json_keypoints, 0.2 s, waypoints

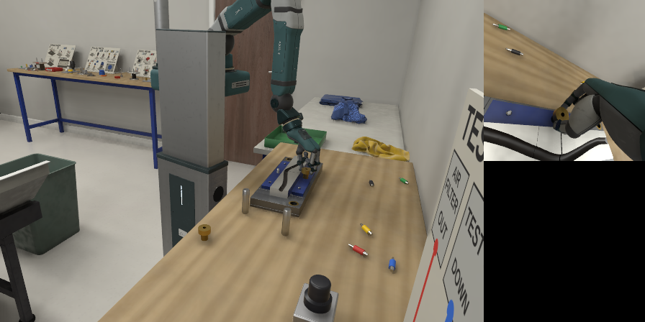R -8 -434 72, 5 -1 -100, -26 -96 0, 14, tips 12 27 124, 15 66 125, 7 45 63. Base. Camera -973 -834 490, 77 53 -36, 58 -82 4
{"arm": {"points": [-14.4, -432.1, 192.0, -3.9, -417.5, 72.2, -12.7, -449.9, 72.1], "thumb": [11.9, 27.0, 123.7], "index": [14.9, 65.9, 124.5], "middle": [6.6, 45.4, 62.7]}, "base": [0.0, 0.0, 0.000]}

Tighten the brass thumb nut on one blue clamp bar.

{"arm": {"points": [-18.2, -430.9, 191.6, -7.4, -423.8, 71.9, -13.3, -443.0, 71.9], "thumb": [24.9, 62.0, 108.7], "index": [21.2, 35.0, 111.1], "middle": [6.6, 44.5, 62.6]}, "base": [0.1, 0.0, 0.000]}
